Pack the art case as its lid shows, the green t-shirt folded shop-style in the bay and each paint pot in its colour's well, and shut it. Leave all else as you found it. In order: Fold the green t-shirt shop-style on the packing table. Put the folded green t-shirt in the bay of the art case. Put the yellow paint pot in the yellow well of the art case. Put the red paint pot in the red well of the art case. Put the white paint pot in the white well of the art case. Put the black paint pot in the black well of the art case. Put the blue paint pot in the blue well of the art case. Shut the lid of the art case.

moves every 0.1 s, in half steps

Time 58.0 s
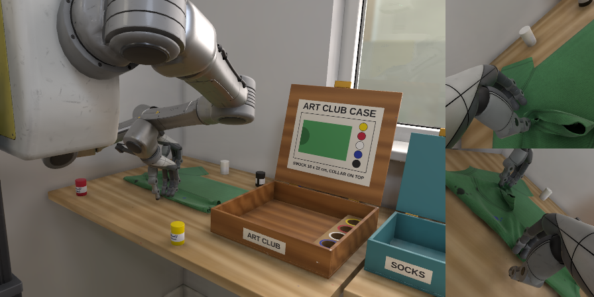C514 R454609538500600501551499586022t515531634i525570635m506570636r489570632e506524467 L456608598495600494427492432022t515469635i525430635m507430635r489430631e380567519

L490496486
L482492474500502500500
L479482469500508500500
L480474472500512500500
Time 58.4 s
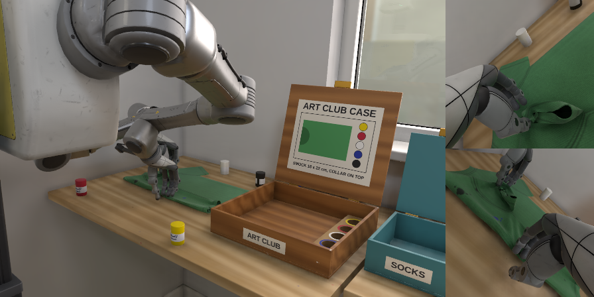C514 R454609538500600501551499586022t515531634i525570635m506570636r489570632e506524467 L452606593495600494425492434022t515469635i525430635m507430635r489430631e375568517

L481476478501514502500
L484478480501516502500
L488480478498516501500
L488482478498514501500
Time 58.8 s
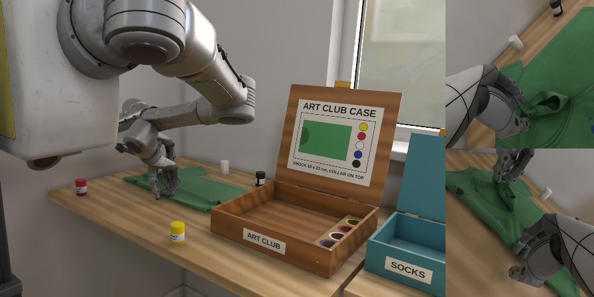C514 R454609538500600501551499586022t515531634i525570635m506570636r489570632e506524467 L449602589494600495418492443022t515469635i525430635m507430635r489430631e369567517

L490484480500514500500
L490486478500516500500
L490488480498516501500
L493490481498516501500
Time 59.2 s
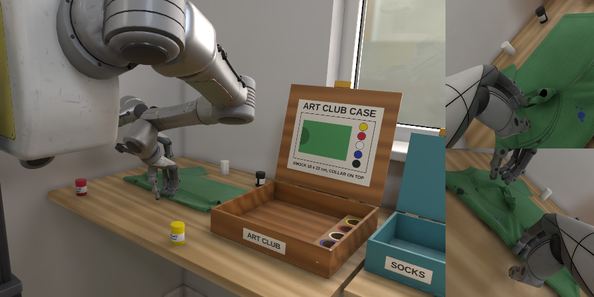C514 R454609538500600501551499586022t515531634i525570635m506570636r489570632e506524467 L446600584493600496412492453022t515469635i525430635m507430635r489430631e365566517

L495494481499514498500
L497494480499514498500
L496496487
hold
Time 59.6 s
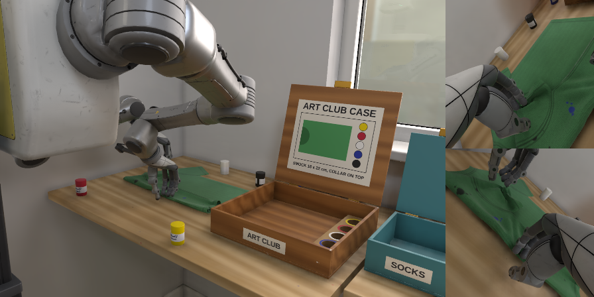C514 R454609538500600501551499586022t515531634i525570635m506570636r489570632e506524467 L446599581493600496408492460022t515469635i525430635m507430635r489430631e362566517

hold
hold
hold
R503466497 L496496495500496500500
R508438498 L491498490502492499500
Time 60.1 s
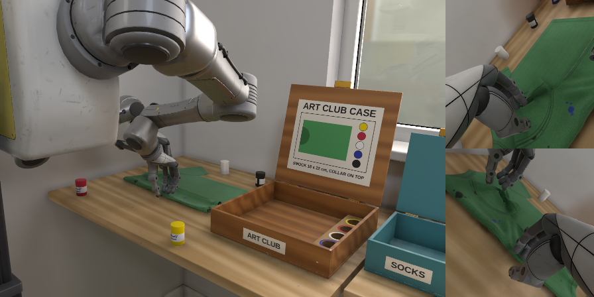C514 R454604538500600501551499586022t515531634i525570635m506570636r489570632e507523468 L445599581493600496409492458022t515469635i525430635m507430635r489430631e362566517

R518448499501502502500 L489498489502490499500
R529474500500504500500 L489498489501490498500
R547484506500506500500 L489500491501490498500
R563486511500506500500 L489502491502490499500
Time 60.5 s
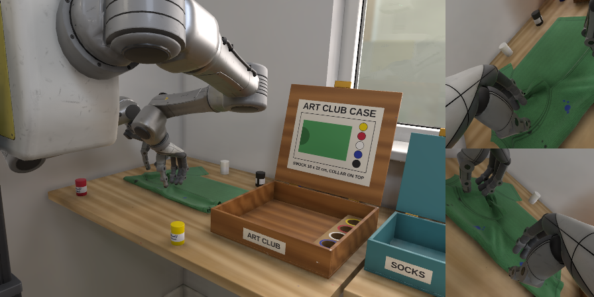C514 R462598539500600501554499584022t515531634i525570635m506570636r489570632e512518467 L443599580495600497413494452022t515469635i525430635m507430635r489430631e360568513

R577490514500504500500 L489500491502490499500
R581492517500504500500 L491500490501488498500
R584492518500506500500e536496480 L489500491501488498500
R586492520500506500500 L487500491502490499500
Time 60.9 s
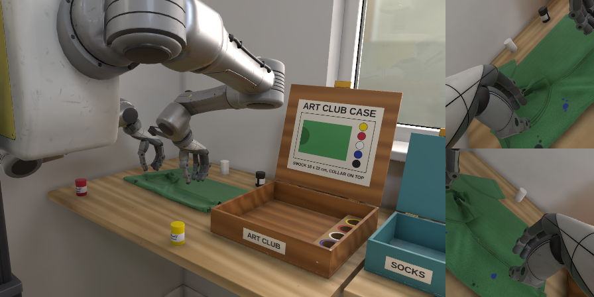C514 R480597543500600501557499582022t515531634i525570635m506570636r489570632e521515463 L440600578497600497417496444022t515469635i525430635m507430635r489430631e358570509

R581494517500504500500 L489500489502490499500
R573496517502504499500 L491498490502490499500
R571500518502506499500 L489500489501490498500
R574502519500506500500 L489502489501490498500
